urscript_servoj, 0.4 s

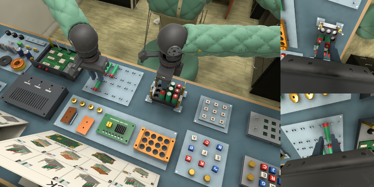R joints 122 32 -126 104 -66 67 55, 769 -121 47, 0 1 -100, 5 -100 -1, 23. L joints 100 44 -91 110 98 -93 157, 722 145 90, 1 0 -100, -100 -1 -1, 17. Torso joints 455. Base. Camera 1134 222 698, -47 -21 -86, -38 93 -1
servoj([2.1361, 0.5591, -2.2063, 1.8099, -1.1558, 1.1761, 0.9622]) # right
rq_move(202) # right
servoj([1.7494, 0.7605, -1.5867, 1.9259, 1.7139, -1.6182, 2.7442]) # left
rq_move(216) # left
set_torso([0.455])
set_base([0.000, 0.000, 0.0000])

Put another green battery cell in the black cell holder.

servoj([2.1068, 0.5723, -2.1746, 1.8092, -1.1814, 1.1973, 1.0226]) # right
servoj([1.7508, 0.7605, -1.5856, 1.9254, 1.7155, -1.6194, 2.7438]) # left
rq_move(255) # left
set_torso([0.454])
set_base([0.000, 0.000, 0.0002])
